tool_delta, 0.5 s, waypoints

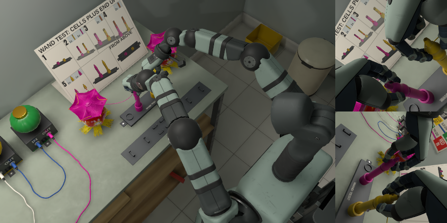R -92 1047 752, -1 100 0, -93 -1 -37, 15, tips 13 24 105, 20 51 105, 6 53 106, -8 36 48. L -155 1046 688, 0 100 -1, 73 -1 -68, 14, tips 12 -25 105, 21 -51 106, 5 -51 106, -8 -35 50. Base. Camera 2010, -3 87 50, 100 3 0

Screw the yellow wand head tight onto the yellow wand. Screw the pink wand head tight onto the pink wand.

R500502501501499576485t501509498i499496499m500496499r500500501 L499500501500499576487t501492498i499506498m500504498r500500500 B500500500
